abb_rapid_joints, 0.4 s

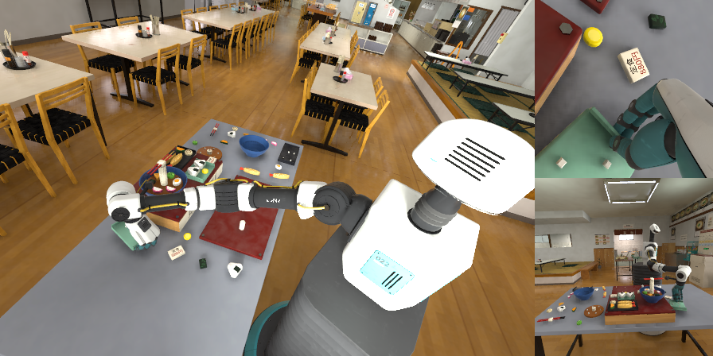R joints 25 60 59 67 -106 -134, 325 -660 801, 11 -32 -94, -32 89 -33, 0, tips 17 39 124, 20 54 125, 7 52 126, -12 46 121, -28 49 110. Torso joints 289. Base. Camera 535 -92 1602, -65 -40 -64, -63 75 17
MoveAbsJ [25.0,60.5,59.1,67.0,-105.9,-134.2], vmax, fine, tool0;
g_MoveTo 0.0;
Set_thumb [17.2,38.6,123.7];
Set_index [20.3,54.1,125.5];
Set_middle [6.7,51.5,125.6];
Set_ring [-12.2,45.6,120.8];
Set_little [-28.0,49.2,109.7];
Set_torso [289.5];
Set_base [0.0,0.0,0.0];

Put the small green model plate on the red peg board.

MoveAbsJ [19.5,60.8,77.1,75.8,-104.1,-106.9], vmax, fine, tool0;
Set_thumb [19.2,75.7,102.7];
Set_index [19.3,31.3,113.8];
Set_middle [4.7,38.5,117.6];
Set_ring [-11.7,43.0,119.3];
Set_little [-27.8,49.6,109.7];
Set_base [-0.1,-0.1,0.0];
